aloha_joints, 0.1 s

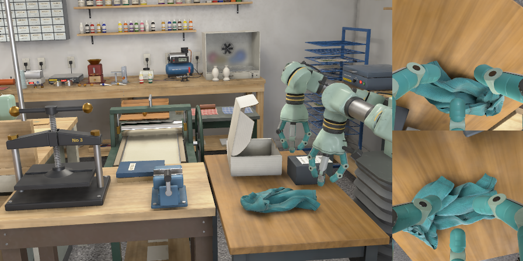R joints 114 27 -90 103 -106 115 90, 450 -85 171, 2 2 -100, -64 77 0, 38, tips 0 -28 147, 23 13 146, -23 14 146. L joints 112 42 -89 117 -105 105 102, 427 143 149, 8 -14 -99, 52 85 -8, 40, tips 0 28 146, 25 -15 146, -24 -14 147. Torso joints 267. Base. Camera 860 1265 622, -6 -96 -27, -100 7 -3
[1.947, 0.727, -1.554, 2.048, -1.834, 1.840, 1.789, 0.28, 0.000, 0.028, 0.146, 0.025, -0.015, 0.146, -0.024, -0.014, 0.147, 1.983, 0.466, -1.575, 1.797, -1.855, 2.000, 1.565, 0.27, 0.000, -0.028, 0.147, 0.023, 0.013, 0.146, -0.023, 0.014, 0.146, 0.267, 0.000, 0.000, 0.000]

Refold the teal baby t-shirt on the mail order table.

[1.907, 0.650, -1.554, 2.050, -1.854, 1.839, 1.952, 0.28, 0.000, 0.028, 0.146, 0.024, -0.014, 0.146, -0.024, -0.014, 0.147, 1.917, 0.471, -1.544, 1.869, -1.880, 1.968, 1.791, 0.28, 0.000, -0.028, 0.147, 0.024, 0.014, 0.147, -0.024, 0.014, 0.147, 0.267, 0.000, 0.000, 0.000]
